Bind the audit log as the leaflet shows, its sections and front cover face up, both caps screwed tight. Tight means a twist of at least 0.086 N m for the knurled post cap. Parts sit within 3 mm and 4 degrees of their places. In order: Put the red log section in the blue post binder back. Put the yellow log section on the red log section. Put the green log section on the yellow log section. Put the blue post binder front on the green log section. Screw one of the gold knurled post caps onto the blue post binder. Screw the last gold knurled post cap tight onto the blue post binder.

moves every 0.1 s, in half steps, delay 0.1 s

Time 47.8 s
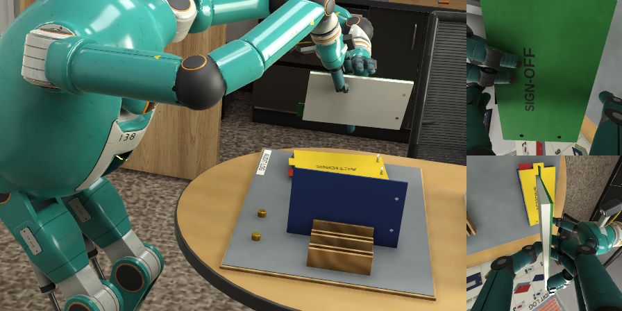C524 R566628640539580545503450587001t500491645i512509646m488510646e492609565 L576639644493542409500591542126t500587638i512415640m488415640e536612757

Lt500488507i500513507m500511507
Lt500488504i500512504m500499500
Lt500494502i500506502m500504501
Lt500482506i500516505m500516505
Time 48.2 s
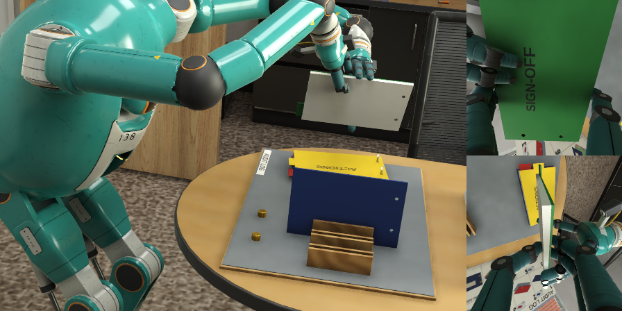C524 R566628640539581545503450587001t500491645i512509646m488510646e492609565 L576639644493541409500591542126t500577644i512422644m488421644e536612757

Lt500468508i500529508m500530508
Lt500462507i500533508m500531507
Lt500461507i500534508m500532507
hold
hold
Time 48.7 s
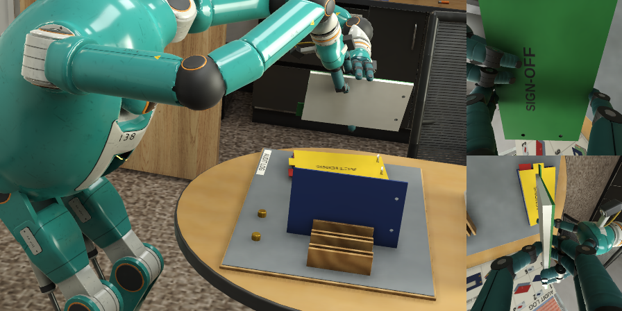C524 R566628640539581545503450587001t500491645i512510646m488510646e492609565 L576639644493541409500591541126t500576644i512424645m488424645e536612757

Rt500523488i500480491m500480489
R500498500500498500500t500508497i500493498m500493497
Rt500499500i500501500m500501500
Rt500498500i500502500m500502500
Rt500497499i500503499m500503500
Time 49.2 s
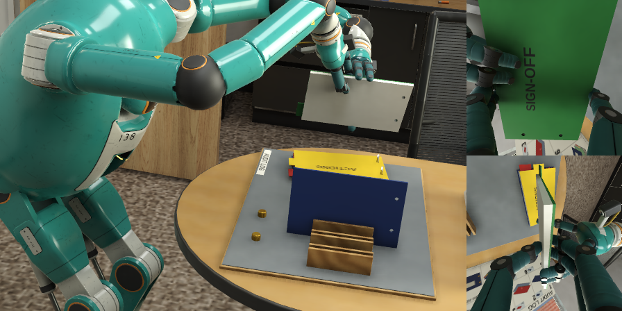C524 R566628640538581545502450587006t500488646i512511647m488511646e492609566 L576640644493541409500591542126t500577644i512424645m488424645e536612757

Rt500497499i500504499m500504500
R495494497t500490499i500509499m500508500
R487486492t500489500i500508500m500508500
R476470483t500492500
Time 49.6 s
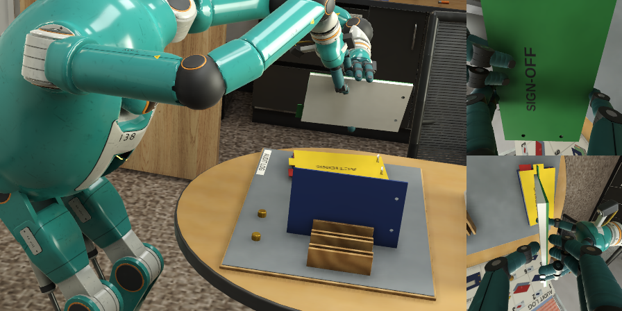C524 R564626639539581545502450587024t500478645i512519646m488519646e491608565 L576640644493542409500591542126t500577644i512425645m488425645e536612757

R464456474500502500500t500498501
R456446468 L501502504504500499500
R456446461496500501500 L501508508510500499500
R463460449488502502500 L500518519525500498500
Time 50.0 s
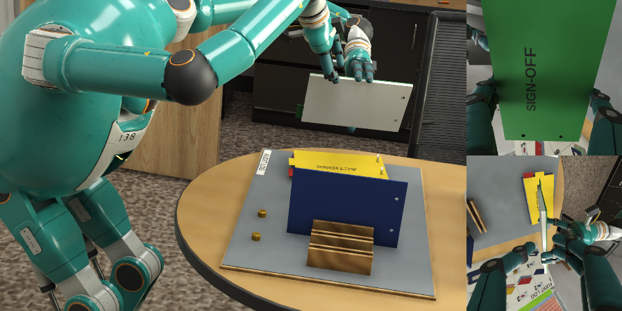C524 R557616632539581544503451587026t500478646i512520646m488521646e487603558 L576641645493545411501589545126t500577644i512425645m488425645e536611757

R473480433480506502500 L499528530537500499500
R482506417470508505500e475470474 L499536538547500498500
R492524408464510505500e476472478 L501542542553500496500
R498532402459510504500 L501544544558498496500
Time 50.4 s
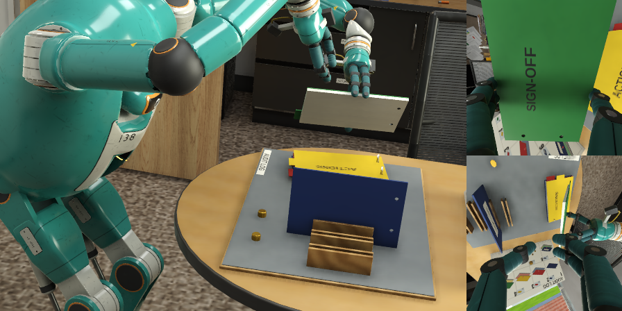C524 R553617613539590521510473596026t500478646i512520646m488521646e481598553 L576650654495575434502567575126t500577644i512425645m488425645e537605755

R499534404458510505500 L501544542558498496500
R498546415464510505500 L501550542556500497500
R500550433471508503500 L503546541555500495500
R499566458480506502500 L501546542556500497500
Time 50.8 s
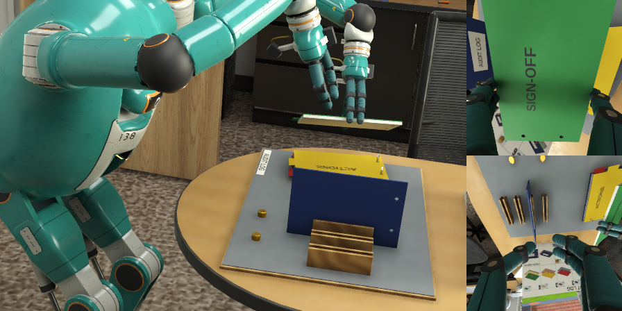C524 R552625596537593498516496599026t500478646i512520646m488521646e478597549 L577660663497593465503535593126t500577644i512425645m488425645e540602748

R500576479 L500546540553500496500
R499582492496502499500 L501550531545500496500
R499576498 L500552521533500498500
R498558501500500500500e495522491 L498552513518500498500
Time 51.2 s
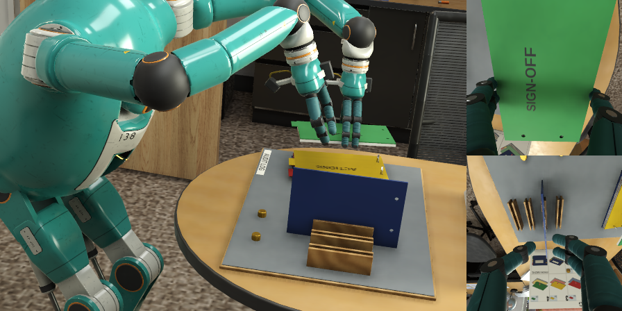C524 R553642593537592493518501598026t500478646i512520646m488521646e477605547 L577671670500600497503503600126t500577644i512425645m488425645e544603739

R498536501 L498550507
R501516502 L499540503503500501500
L500524500
R500500500 L499512498500500500500
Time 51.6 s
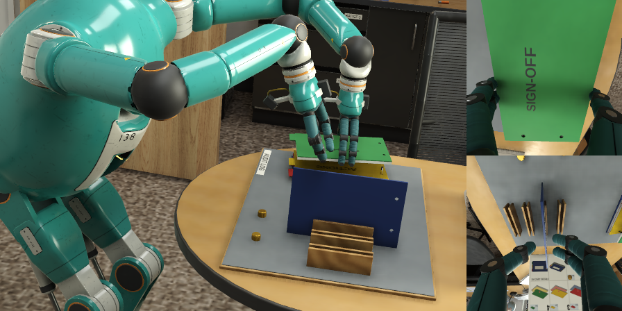C524 R553647593537593493518500598026t500478646i512520646m488521646e477607546 L577679671500600500503500600126t500577644i512425645m488425645e545607737

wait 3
L500498500
hold
L500496500
hold
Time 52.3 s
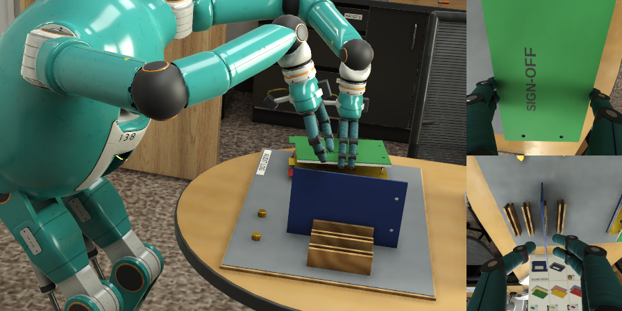C524 R552647593537593493518500598026t500478646i512520646m488521646e477607546 L577680671500600500503500600126t500577644i512425645m488425645e545607737

hold
hold
R504510499 L500504500
R508522499 L502510499e501500497
R516538497 L501512497499502503500e502498493
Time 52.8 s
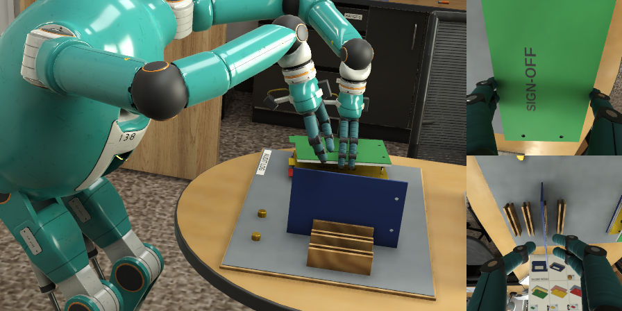C524 R553649593537593493518500598026t500478646i512520646m488521646e477608546 L577681671500600500503500600126t500577644i512425645m488425645e545607737

R522548495 L499510498
R522548495500498500500 L499508498
R518554496t500505500i500497500m500496500 L496514501
R516536497i500496500 L501504497500500500500
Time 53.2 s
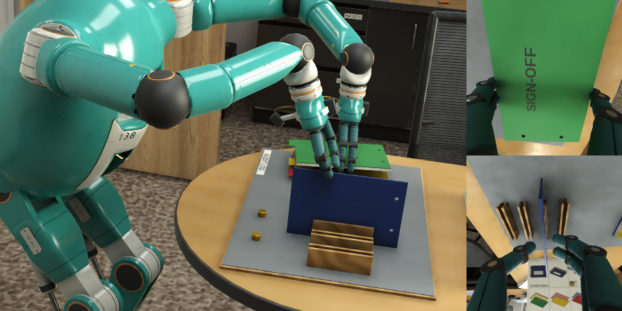C524 R557658593537593493517500599025t500478646i512520646m488521646e479613548 L577683671499600500503500600126t500577644i512425645m488425645e546608736

R510528497t500505500i500496500m500496500 L501502497
R504516499t500505500i500496500m500496500 L502500499
R500508500t500505500i500496500m500496500 L503500503
Rt500505500i500496500m500496500 L501502504
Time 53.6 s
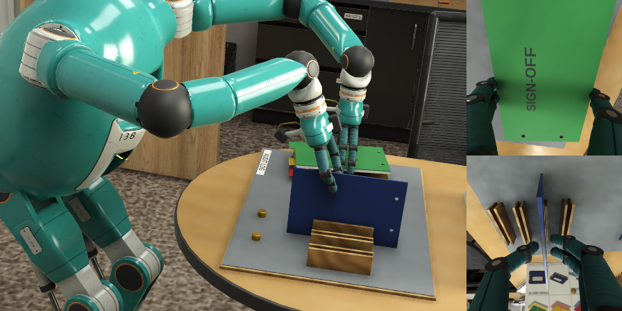C524 R559663592537593493517500599014t500485646i512516646m488516646e479615548 L577684671499600500503500600126t500577644i512425645m488425645e546608736

Rt500505500i500496500m500496500 L499502503
Rt500505500i500496500m500496500 L496504501
Rt500505500i500496500m500496500 L496506499
Rt500505500i500496500m500495500 L499506498
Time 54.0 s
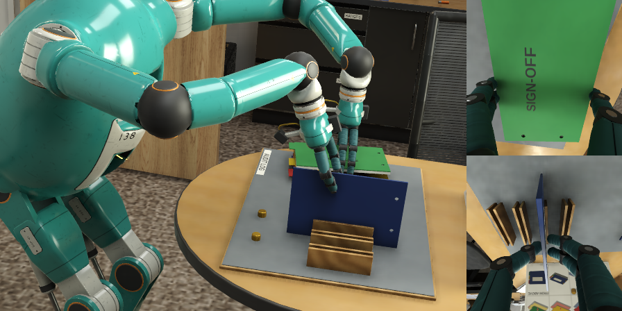C524 R559664592537593493517500599004t500490646i512512646m488512646e479615548 L577685671499600500504500600126t500577644i512425645m488425645e546609736

Rt500501500i500495500m500495500 L501506497
Rt500506497i500496498m500496498 L504504499
Rt500519489i500487493m500487493 L503502501
Rt500530480i500479488m500479488 L501500502
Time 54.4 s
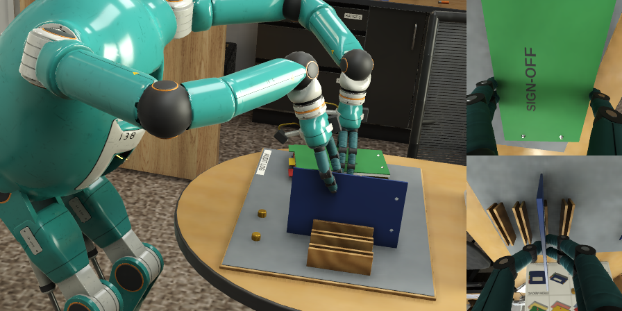C524 R559664592537593493517500599000t500492646i512509647m488509647e479615548 L577686671499600500503500600126t500577644i512425645m488425645e546609736

Rt500532478i500476487m500476487 L499500503
L498502501
Rt500530479
Rm500476487
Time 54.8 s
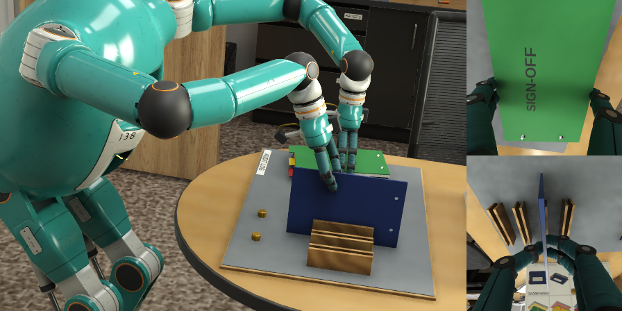C524 R559664592537593493517500599000t500494645i512509646m488509646e479615548 L577686671499600500504500600126t500577644i512425645m488425645e546609736

L500500500
hold
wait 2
R500490500 L500500500
R500476500 L500502500t500471507i500523506m500523506
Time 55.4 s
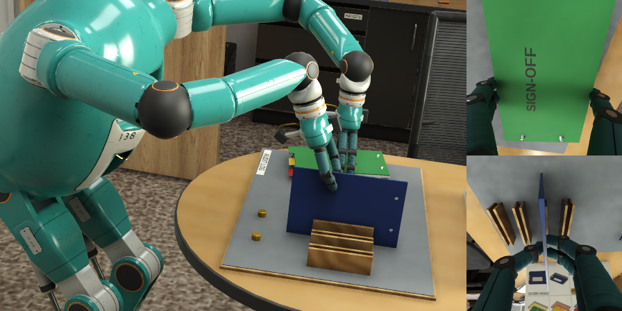C524 R559662592537593493517500599000t500494645i512509646m488509646e479615548 L577687671499600500504500600126t500577644i512425645m488425645e546610736

R500454500 L500502500t500490504i500508503m500507503
R500436500 L500502500t500501500i500499500m500499500
R500416500 L500502500t500502500i500498500m500498500
R500402500 Lt500502499i500497499m500497499
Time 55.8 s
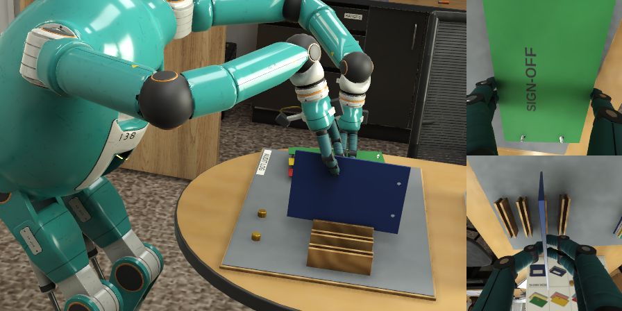C524 R559650592537593493517500599000t500494644i512509646m488509646e480609549 L577687671499600500504500600126t500580643i512422645m488423645e546610736

R500392500 Lt500503498i500496498m500496498
R501388502 L500502500t500510493i500491494m500490494
R502394506502500499500e506442519 Lt500510492i500489492m500489492
R503410510504500499500e505450522 L500500500t500507494i500492494m500492494
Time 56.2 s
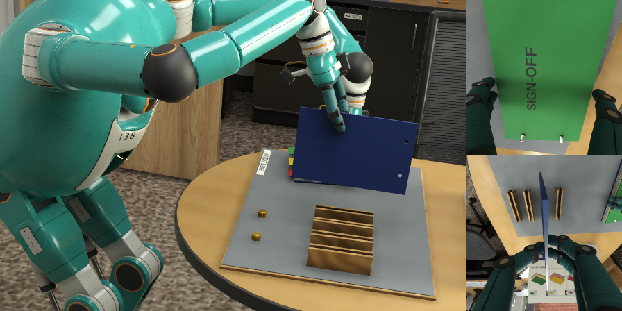C524 R559627593537593494517500599000t500494644i512509646m488509646e481598552 L577688671499600500503500600126t500588638i512415640m488415640e546610736

R505442522506498500500e506470519 L498492501t500503498
R504472532510498499500 L498482501
R507490542514498498500 L502462499497498499500
R508508544514496498500 L498452501493498498500t500502498i500497498m500497498
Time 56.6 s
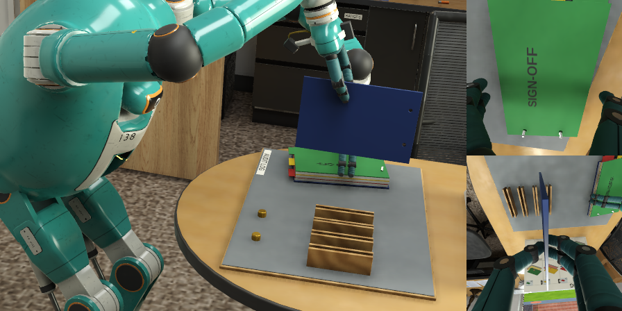C524 R560620600537593502515491598000t500494644i512509646m488509646e483594556 L577682671499600498503502600126t500591636i512411637m488411637e546609737

R506510546514496498500 L499434496481498500500
R506508546516496497500 L499426490468500500500
R506510546516496497500t500529480i500476487 L498420486456500501500
R506510546516496497500 L498416482448500502500
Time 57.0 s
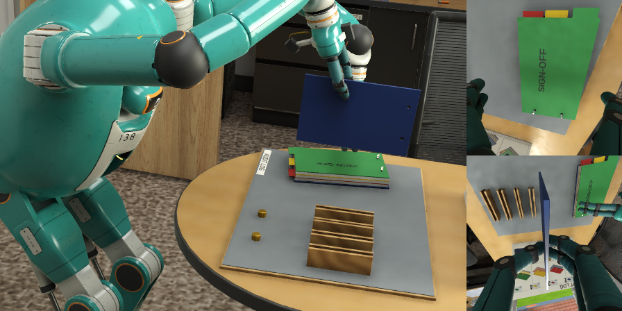C524 R562622611539591514512480597000t500494644i512509646m488509646e485597558 L577666668499596473502527596126t500593634i512408635m488408635e541604747

R506508546516496497500 L498414480444500503500
R508508546514494498500 L498416480444500503500
R508508546514496498500 L499416477442500502500
R506510546516496499500 L499418477442500502500
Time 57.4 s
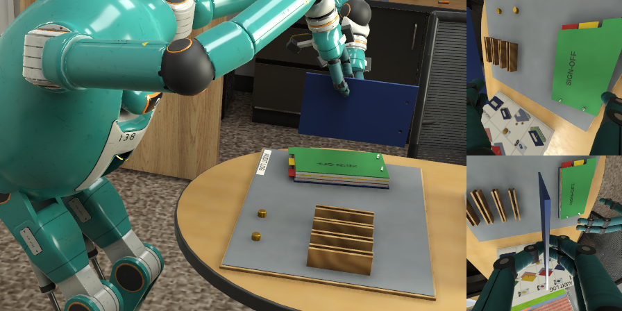C524 R563624621539589525509470595000t500494644i512509646m488509646e488601560 L576647662498577436502564577126t500593634i512408635m488408635e533602758

R506510544516496499500 L498422480446500502500
R508510544516496497500e509514510 L498430482451498503500e475494527
R508508546516496497500e507512508 L500448485463498501500
R506508546516496497500 L501466491475500500500
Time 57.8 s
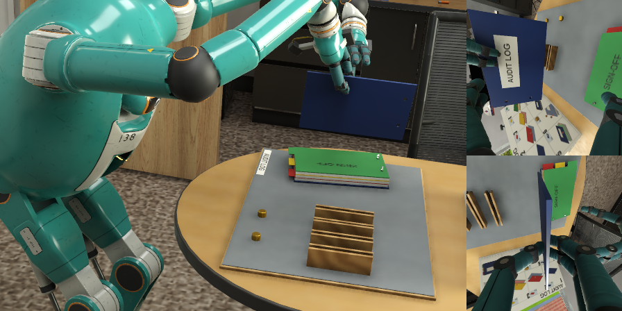C524 R565626631539585536505459591000t500494644i512509646m488509646e490605562 L576633658498553415501585553126t500593634i512408635m488408635e528601764

R506508544514496498500 L501484496487500500500
R506510540512496498500
R505506530510496499500
R502504520508498499500
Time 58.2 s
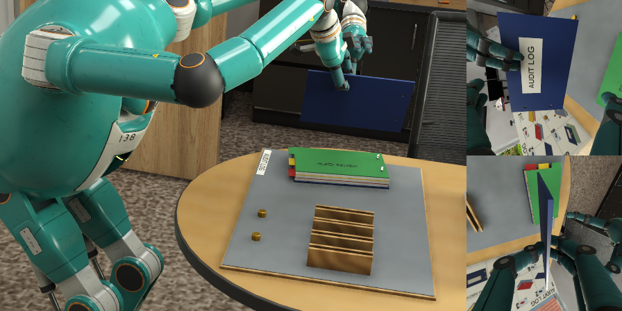C524 R566627638539581544503452588000t500494644i512509646m488509646e492608565 L576632658498550413501587550126t500593634i512408635m488408635e528601765

R501502510
hold
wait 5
Rt500528481m500475486 L497500499
hold
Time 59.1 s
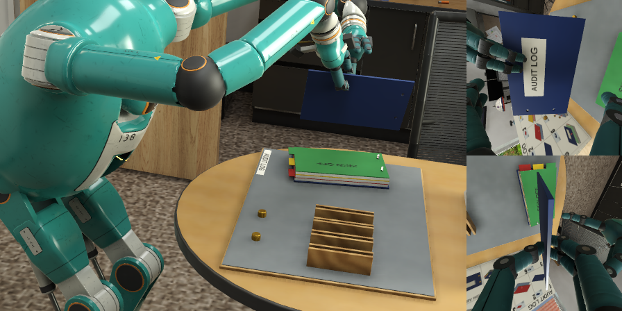C524 R566628640539580545503450587000t500494644i512509646m488509646e492609565 L576632658498550413501587550126t500593634i512408635m488408635e528601765

L500500500
hold
L500502500498502501500
L500504494496502501500
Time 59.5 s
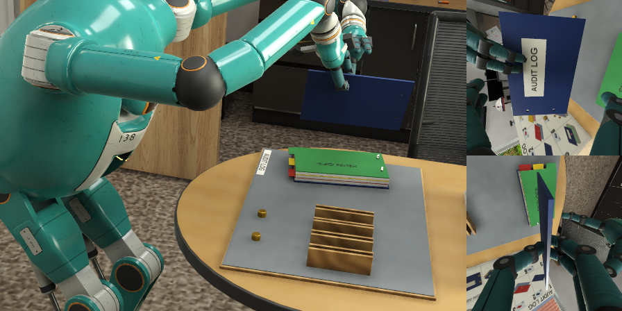C524 R566628640539580545503450587000t500494644i512509646m488509646e492609565 L576632658497550413502587550126t500593634i512408635m488408635e528601765

L502508485494502502500
L502514474493502504500
L504522465489504506500
L502524460489504504500
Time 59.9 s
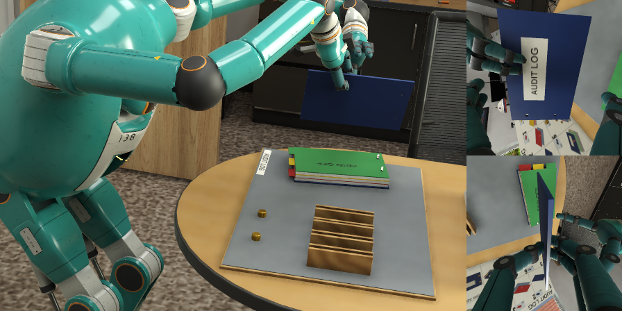C524 R566628640539580545503450587000t500494644i512509646m488509646e492609565 L576635653494545411500589545126t500593634i512408635m488408635e531605762

L501522458490504503500
L499518465
L497514471
L498508480
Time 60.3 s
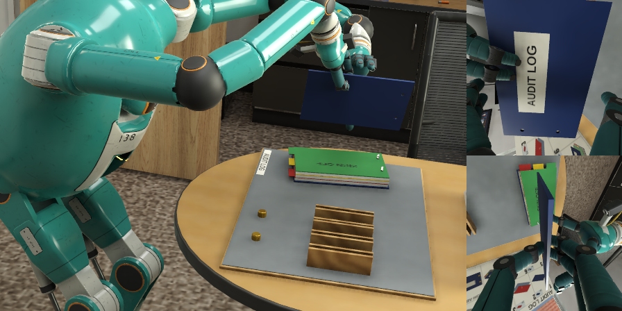C524 R566628640539580545503450587000t500494644i512509646m488509646e492609565 L576639645492541409500591541126t500593634i512408635m488408635e535610757

L498504488t500496503i500506504m500505504
Lt500488509i500513509m500513509
L500502500i500513509
Lt500488508i500513508m500513508
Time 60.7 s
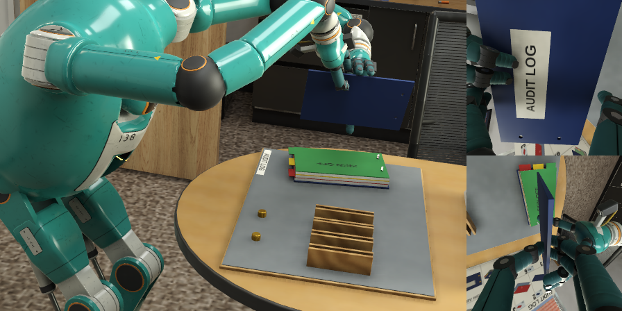C524 R566628640539581545503450587000t500494644i512509646m488509646e492609565 L576640643492541409500591541126t500583641i512418642m488418642e536610756

Lt500492504i500502501m500501501
Lt500491503i500508503m500507503
Lt500477507i500519506m500519506
Lt500464508i500533509m500532509
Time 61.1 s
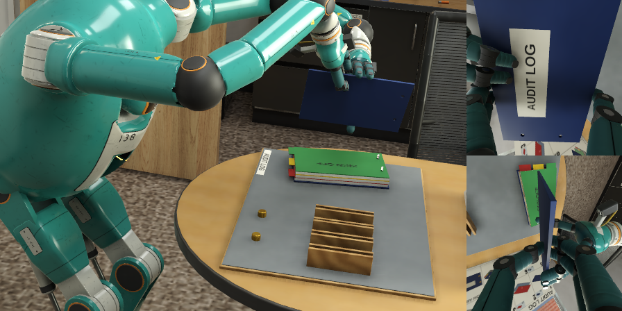C524 R566628640538581545503450587000t500494644i512509646m488508646e492609565 L576640643492541409499591541126t500579643i512419643m488419643e536610756

Lt500464508m500531508
Lt500463508i500533509m500532508
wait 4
Rt500522487i500481490m500481490
Rt500508496i500493497m500493497
Rt500499500i500501500m500501500
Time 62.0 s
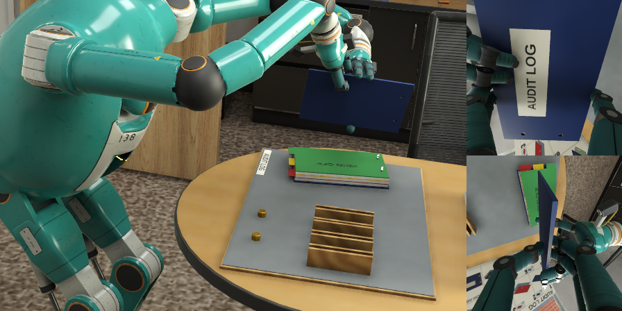C524 R566628640539581545503450587000t500494644i512509646m488508646e492609565 L576640643492541409499591541126t500579643i512420643m488420643e536610756

Rt500498500i500502500m500502500
Rt500498500i500503500m500503500
R499498498t500497500i500504500m500504500
R494492494t500487499i500510500m500511500
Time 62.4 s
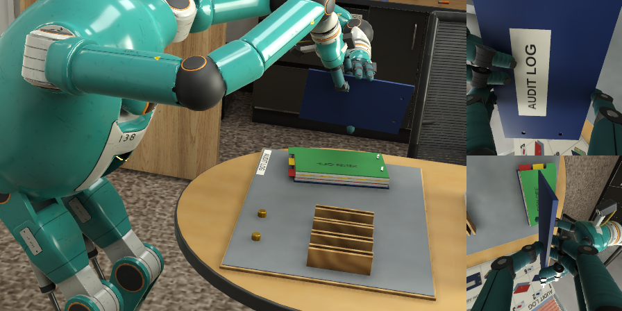C524 R566628640539580545503450587004t500490645i512511646m488511646e492609565 L576640643492541409499591541126t500579643i512420643m488421643e536610756

R486484490t500486499m500509500
R472466479t500489500
R461452470t500496501i500503501
R453444464t500500501 L501502504504500499500
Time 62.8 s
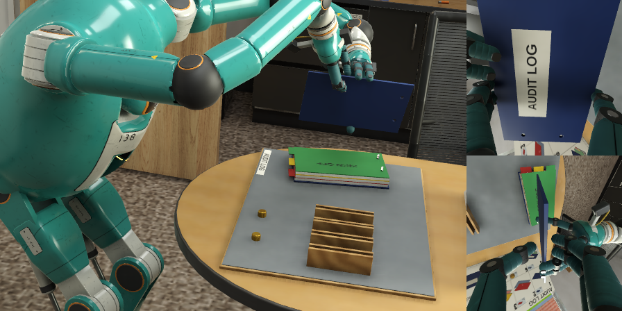C524 R561621636539580545503450587027t500477645i512520646m488520646e489606561 L576640643492541409499591541126t500580643i512421643m488421643e536610756

R447446460498500501500 L501508508510500499500
R444458449494500502500t500501500m500501501 L500518519525500498500
R438476436492502502500e454480447 L499528530539500496500
R434494422490502501500 L500536540547500498500
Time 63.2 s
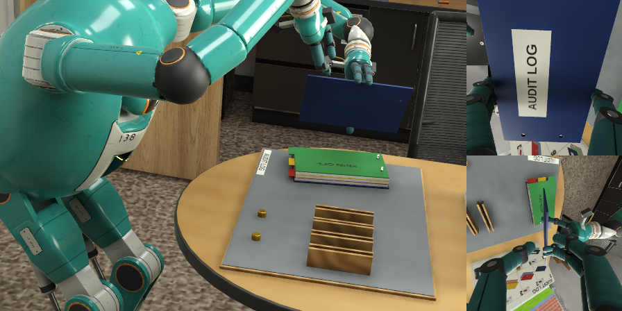C524 R549612625539582542503453588027t500477646i512521647m488521647e481602551 L576644647493556417501583556126t500580643i512421643m488421643e536606756

R431504415486504502500 L501542542554500498500
R431512413486504502500 L501544544558500496500
R432512412486504502500 L501544544557500495500
R431512413485502505500 L501546544555500495500
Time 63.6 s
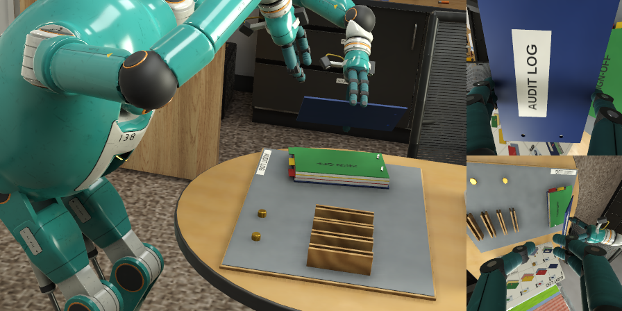C524 R536613608540585534506460592027t500477646i512521647m488521647e466602538 L576653656494581442502558581126t500580643i512421644m488421643e538601751

R431510413484502503500 L501546542556500497500
R431512413486504502500e411494457 L503546541556498497500
R431512413486504502500e406490462 L502546539555500495500
R431510413485504505500e402490468 L500550534545500496500e520496456
